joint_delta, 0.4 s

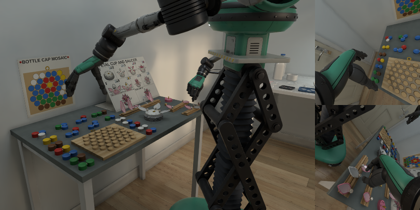R joints -64 13 37 101 95 -56 -124, 29 -424 68, 15 -14 -98, 62 78 -2, 9, tips 15 29 124, 16 64 125, 6 44 75, -10 40 66, -21 39 60. L joints 69 22 -91 83 36 -66 74, 550 15 246, 0 0 -100, -100 0 0, 96, tips 15 12 123, 21 -106 124, 4 -106 125, -13 -107 122, -28 -104 102. Torso joints 434. Base. Camera 392 851 476, -11 -94 -32, -99 11 1

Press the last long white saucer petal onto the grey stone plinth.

R530503496464489488488500t500501500i500500500m500500500r500501499l500500500 B500500500
